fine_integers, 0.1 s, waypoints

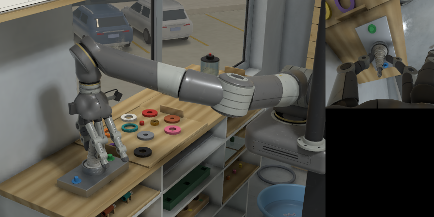R 452 538 102, 0 -1 -100, -94 33 -1, 32, tips 0 -28 176, 30 125 157, 0 27 178, -30 124 157. Base. Camera -487 1555 812, 52 -76 -39, -82 -57 1
45238,53827,10159,-18146,25641,-101,3196,0,-2841,17601,3034,12486,15684,0,2685,17848,-3034,12407,15715,0,0,0

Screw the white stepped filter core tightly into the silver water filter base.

45241,53790,10167,-24264,19953,-92,3116,0,-2817,17594,3034,12481,15724,0,2699,17842,-3034,12433,15688,0,1,5
